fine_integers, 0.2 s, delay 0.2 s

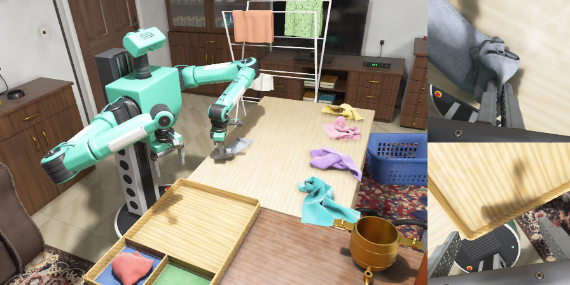R 433 -393 975, 0 0 -100, -35 -94 0, 100. L 457 -23 836, -4 10 -99, 31 -94 -11, 7. Base. Camera 1082 -1212 1668, -42 75 -51, 89 45 -7
43258,-39292,97451,-30872,5641,69,9991,45748,-2302,83563,-29957,-4852,300,661,0,0,0

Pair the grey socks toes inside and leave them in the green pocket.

43250,-39247,97463,-30879,5642,69,9991,45727,62,85164,-32504,-3409,-211,645,0,3,3
